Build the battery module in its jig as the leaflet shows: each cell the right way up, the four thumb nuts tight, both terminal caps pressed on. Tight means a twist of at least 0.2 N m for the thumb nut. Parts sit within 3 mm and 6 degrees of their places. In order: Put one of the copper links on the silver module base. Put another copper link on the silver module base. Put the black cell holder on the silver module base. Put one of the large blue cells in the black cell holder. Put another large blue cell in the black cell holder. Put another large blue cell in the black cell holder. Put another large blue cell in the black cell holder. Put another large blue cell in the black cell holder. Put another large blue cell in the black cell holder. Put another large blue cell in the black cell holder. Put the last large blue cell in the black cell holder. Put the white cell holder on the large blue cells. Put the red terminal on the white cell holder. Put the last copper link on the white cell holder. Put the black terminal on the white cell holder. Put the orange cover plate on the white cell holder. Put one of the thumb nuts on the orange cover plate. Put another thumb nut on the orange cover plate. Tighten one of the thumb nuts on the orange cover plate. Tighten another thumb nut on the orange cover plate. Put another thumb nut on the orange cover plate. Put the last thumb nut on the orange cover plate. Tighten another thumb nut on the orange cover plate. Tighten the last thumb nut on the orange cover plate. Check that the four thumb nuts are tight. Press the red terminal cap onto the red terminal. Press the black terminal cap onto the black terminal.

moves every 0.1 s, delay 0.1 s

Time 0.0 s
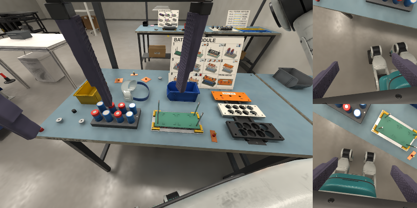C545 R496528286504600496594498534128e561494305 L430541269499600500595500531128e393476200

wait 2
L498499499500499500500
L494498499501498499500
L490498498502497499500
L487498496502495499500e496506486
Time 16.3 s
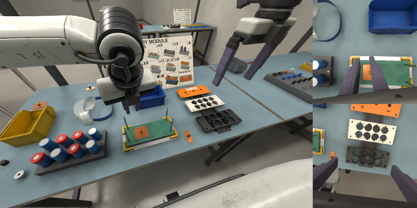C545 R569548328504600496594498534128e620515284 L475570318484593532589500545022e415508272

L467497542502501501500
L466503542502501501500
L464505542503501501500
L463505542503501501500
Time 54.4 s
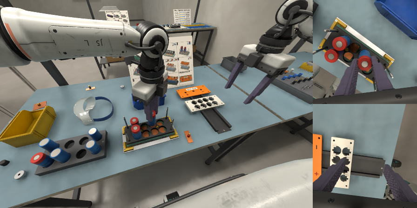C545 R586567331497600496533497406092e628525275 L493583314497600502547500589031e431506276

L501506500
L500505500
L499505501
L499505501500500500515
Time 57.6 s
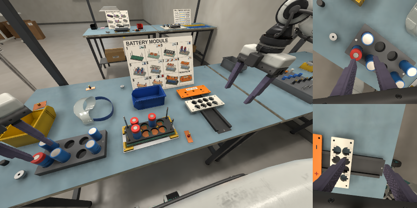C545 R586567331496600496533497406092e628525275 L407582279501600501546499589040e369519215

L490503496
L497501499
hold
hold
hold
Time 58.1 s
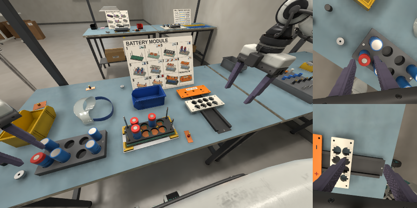C545 R586567331496600496533497406092e628525275 L403583278500600500546500589043e368521210

hold
L501507498
L503514497500500501500
L503517498
L502516499
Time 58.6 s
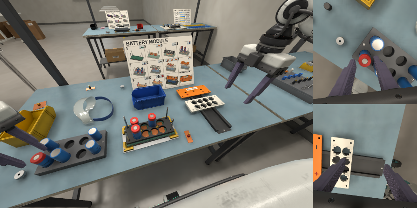C545 R586567331497600496533497406092e628525275 L403586277499600500546501589043e367522210

L501511499
L500506499
hold
L500501500
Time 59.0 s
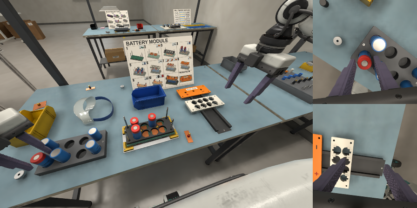C545 R586567331497600496533497406092e628525275 L404591277499600500546501589043e367524210

L500500500500500500478
hold
L500500500
hold
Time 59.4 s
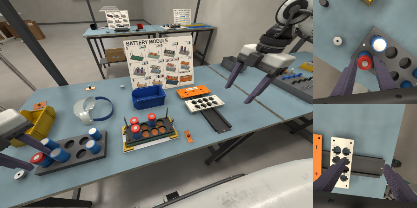C545 R586567331497600496533497406092e628525275 L404591276499600500546501589040e367524210

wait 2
L500499500
L501490500
L502478501
L503463501e503485504
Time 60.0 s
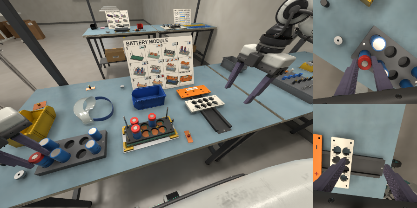C545 R586567331497600496533497406092e628525275 L404589276499600500546501589031e367523210

L507454501e504480506
L520458506500502500500
L534469511500504500500
L543479514500506500500
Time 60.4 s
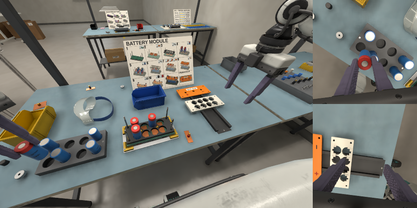C545 R586567331497600496533497406092e628525275 L408572278499600500547500588031e369516214

L547486514500506500500
L548490515500506499500e521477537
L548492516500506499500e524478536
L549491515500506499500e527481536
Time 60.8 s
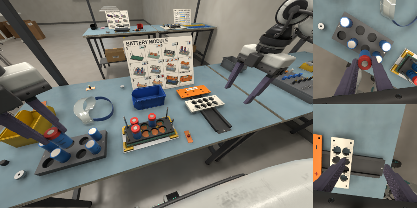C545 R586567331497600496533497406092e628525275 L431565285498600500556501583031e377505231

L550491514501506499500e530483535
L550492514501506499500e532485533
L549494514500506500500e535487532
L548493514500506500500e537489530
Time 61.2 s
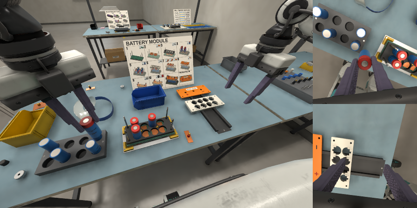C545 R586567331497600496533497406092e628525275 L453561292498600500563501577031e390497247

L547490514501506499500e537490526
L548488514501506499500e539491523
L549488514501506499500e544491521
L550491515500506500500
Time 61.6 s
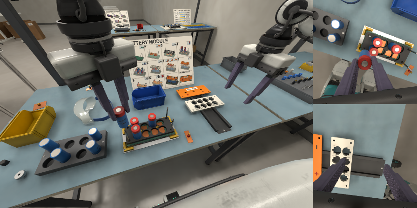C545 R586567331497600496533497406092e628525275 L472558297499600500569501572031e408493260

L548497515500506500500
L538516512501505499500
L526535509501503499500
L514546505
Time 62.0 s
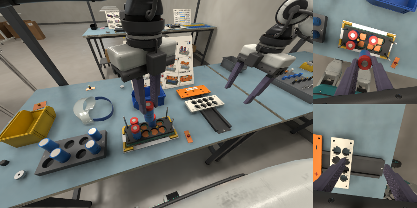C545 R586567331497600496533497406092e628525275 L494560304498600500576501565031e427493268

L507547501e501516509
L502538498
L500526498
L499513499
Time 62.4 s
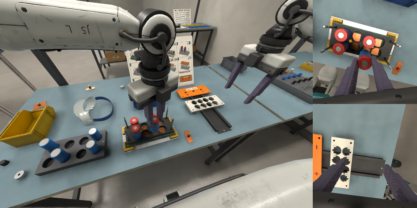C545 R586567331497600496533497406092e628525275 L497578304499600500576501565031e430500273

L499503500500501500500
L499499500
hold
L500500501
L500503505
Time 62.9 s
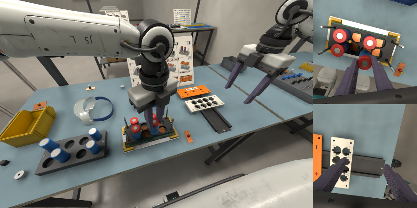C545 R586567331497600496533497406092e628525275 L497581304499600500577501564031e430502274

L499507508500499500500
L499508506
L500508502501500500500
L500508500
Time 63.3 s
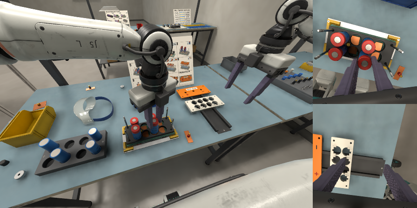C545 R586567331497600496533497406092e628525275 L497583307499600500576501565031e430503275

L499509501
L499508502
L499504501500500500514
L499502501501500500507
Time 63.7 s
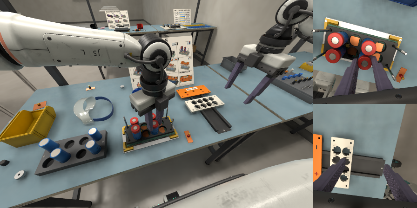C545 R586567331497600496533497406092e628525275 L497586306499600500576501565031e430505275

hold
hold
hold
hold
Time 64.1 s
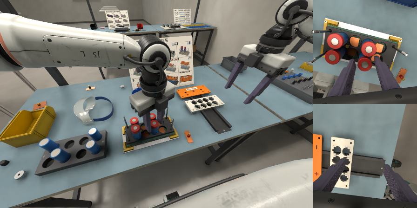C545 R586567331497600496533497406092e628525275 L497587307499600501576500565045e430505275

L500498500
L500490500
L499479499
L496466499500499500500
